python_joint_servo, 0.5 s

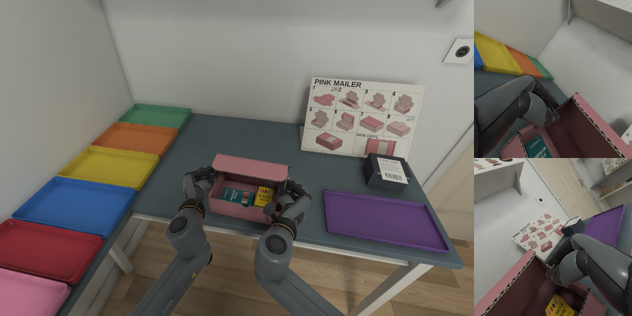R joints 12 20 -52 99 -59 -73 169, 578 -61 917, 92 33 -22, 34 -94 1, 2, tips 16 38 123, 24 57 126, 6 56 126, -13 50 120. L joints -8 12 -23 105 -58 -31 150, 597 154 918, 83 -52 -21, -53 -85 -1, 1, tips 15 -38 123, 24 -56 126, 6 -56 127, -13 -50 121. Torso joints 639. Base. Head 9 41. Camera 132 13 1402, 74 11 -66, 15 -99 0
right.servo_j([0.202, 0.347, -0.911, 1.726, -1.028, -1.278, 2.954])
right.gripper.move(0.002)
right.move_thumb(0.016, 0.038, 0.123)
right.move_index(0.024, 0.057, 0.126)
right.move_middle(0.006, 0.056, 0.126)
right.move_ring(-0.013, 0.050, 0.120)
left.servo_j([-0.134, 0.208, -0.403, 1.829, -1.010, -0.545, 2.612])
left.gripper.move(0.001)
left.move_thumb(0.015, -0.038, 0.123)
left.move_index(0.024, -0.056, 0.126)
left.move_middle(0.006, -0.056, 0.127)
left.move_ring(-0.013, -0.050, 0.121)
torso.move(0.639)
base.move(0.000, 0.000, 0.000)
head.move(0.150, 0.720)

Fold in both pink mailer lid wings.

right.servo_j([0.153, 0.332, -0.892, 1.700, -1.094, -1.197, 3.003])
right.gripper.move(0.000)
right.move_thumb(0.020, 0.052, 0.118)
right.move_index(0.023, 0.040, 0.119)
right.move_middle(0.006, 0.050, 0.122)
right.move_ring(-0.013, 0.049, 0.120)
left.servo_j([-0.160, 0.190, -0.381, 1.788, -1.093, -0.456, 2.694])
left.gripper.move(0.000)
left.move_thumb(0.022, -0.055, 0.117)
left.move_index(0.023, -0.040, 0.120)
left.move_middle(0.006, -0.046, 0.123)
left.move_ring(-0.013, -0.047, 0.120)
head.move(0.151, 0.720)
